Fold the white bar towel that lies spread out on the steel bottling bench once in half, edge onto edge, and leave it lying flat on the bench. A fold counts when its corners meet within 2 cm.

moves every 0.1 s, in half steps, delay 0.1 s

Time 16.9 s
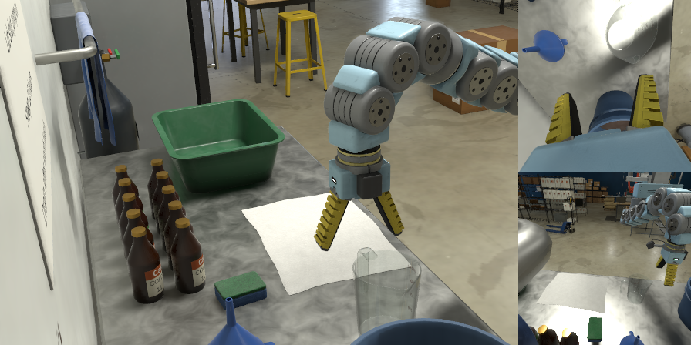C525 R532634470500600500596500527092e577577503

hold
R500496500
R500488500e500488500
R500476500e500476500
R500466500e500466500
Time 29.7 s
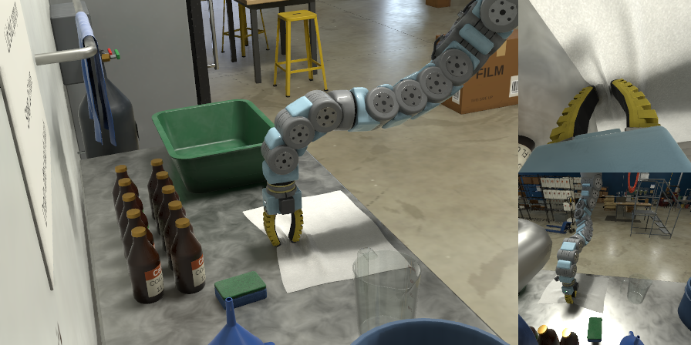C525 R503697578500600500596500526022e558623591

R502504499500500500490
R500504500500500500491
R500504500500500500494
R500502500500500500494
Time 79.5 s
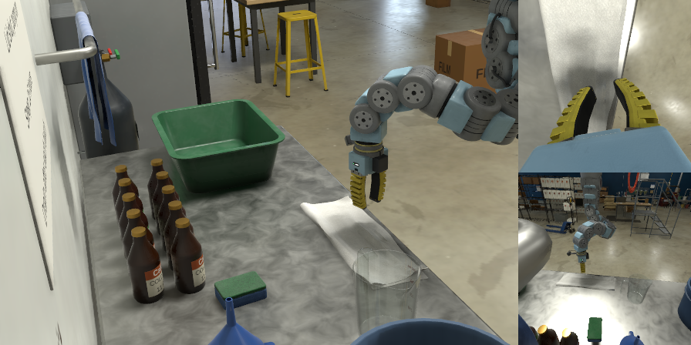C525 R556681585500600500582500558029e610620563

R538502406498520501500e558502469
R540506406498520501489e551508473
R538514408500520500500e547508476
R536522409500520500488e540514480
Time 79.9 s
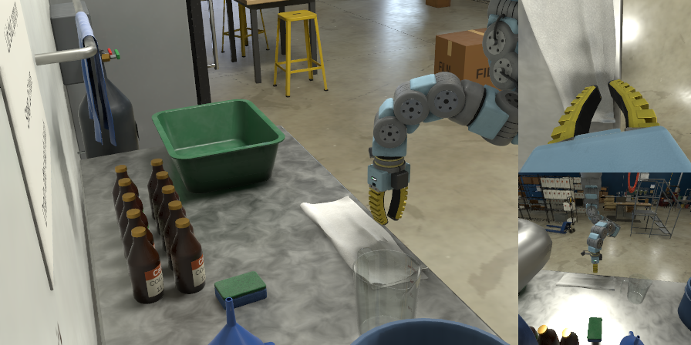C525 R565683562500600501591500543011e622622556

R531528410498522501500e531514483
R525534414498520501500e521522488
R522540429498510499500e513524494
R515540450
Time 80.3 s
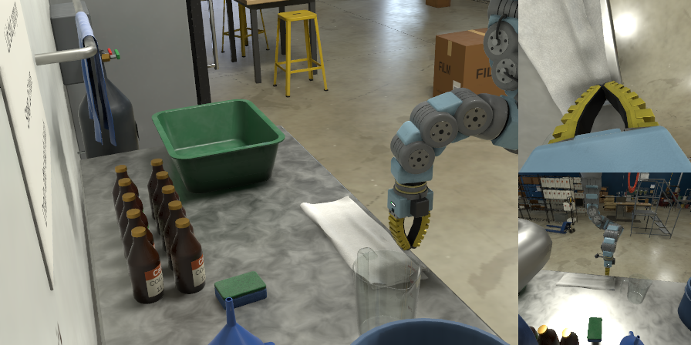C525 R570689544500600502595499531000e626627553

R509534460496500501500
R509524464
R506516477
R500508494
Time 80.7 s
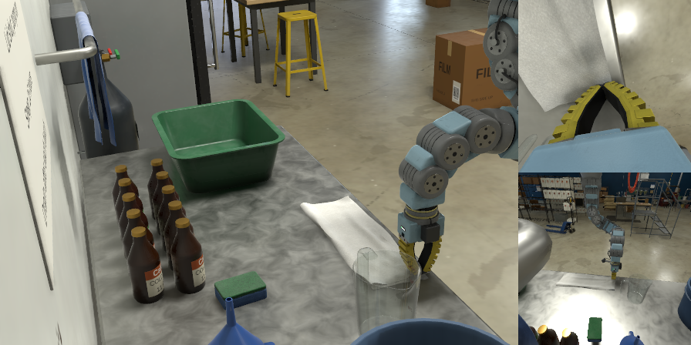C525 R573696536500600501595499530000e627628552

R498504501
hold
hold
hold
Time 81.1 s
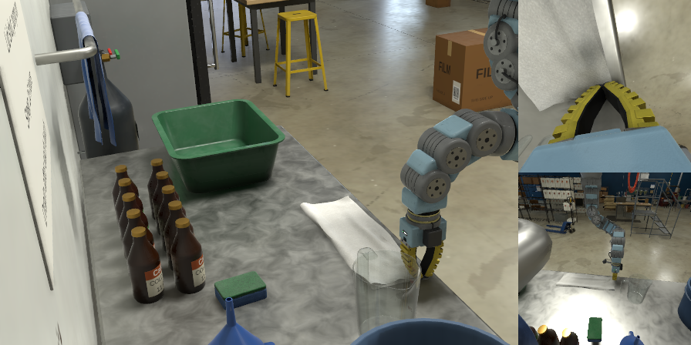C525 R573697535500600500595500530000e627629552

R494462502500510500520
R487426506500518500540
R469420507500518500500
R452434514501518498539
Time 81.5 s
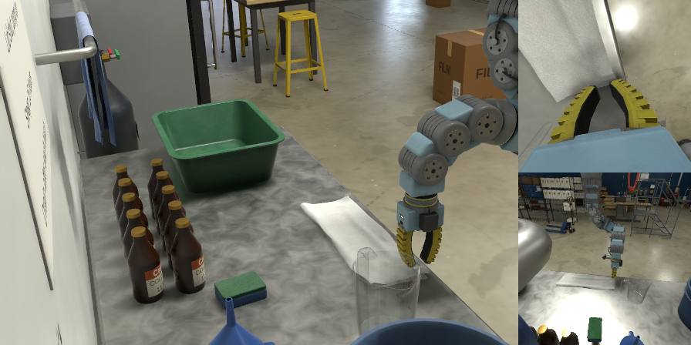C525 R570685537499600499598501521039e625622550

R434442517502520499500
R426448519502520499526
R426454519501520498500
R428456518499518498500
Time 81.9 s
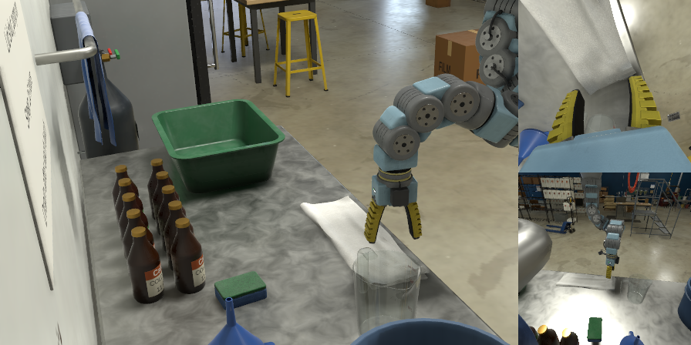C525 R554672540500600500600500505080e610616549

R458474512500510500500
R487492504
hold
hold
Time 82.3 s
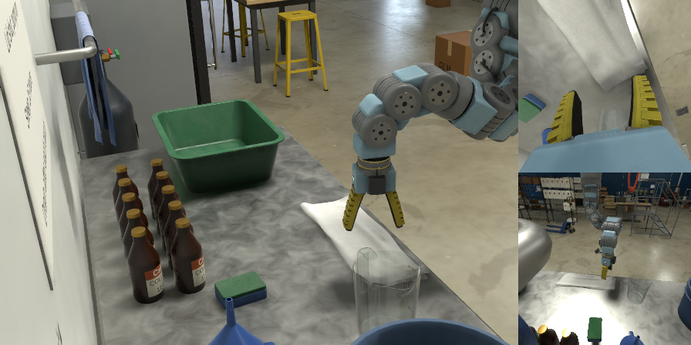C525 R549669542500600500600500501080e604613550

R537520500500494500473e541502497
R575540500500486500460e580516496
R591556499499484498460e585542505
R580562496500484500460e578548511
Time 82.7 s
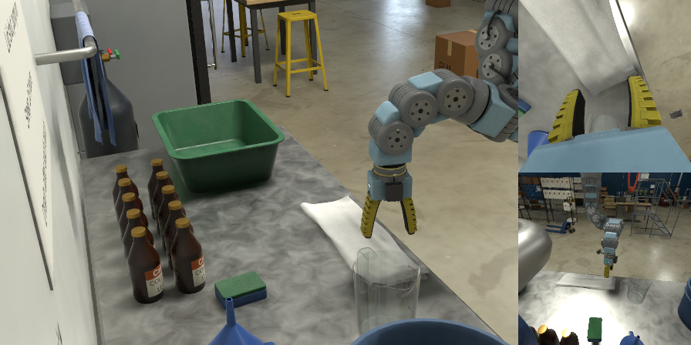C525 R562677541500600499600500509053e617618549

R569570493502484501460
R562574491502484499460
R538558487500490500500
R515542485e513528511
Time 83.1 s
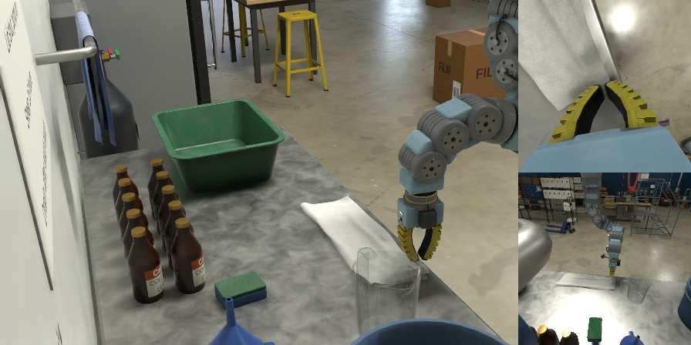C525 R575693539500600501598500520000e629626552

R504528484e500526508
R504522486e500522506
R504514491
R501508498
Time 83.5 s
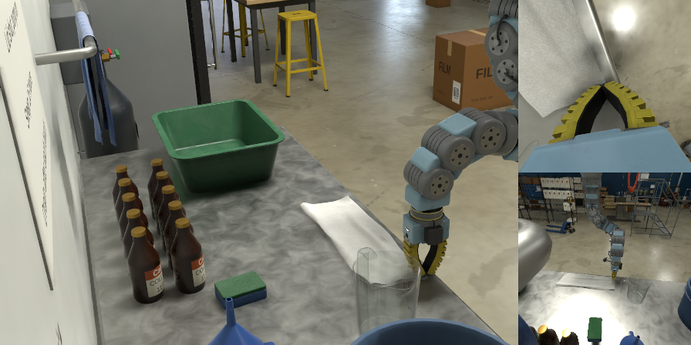C525 R575697537500600501598500519000e629630553

R499504498
hold
R500502500
hold
R500496500500500500518
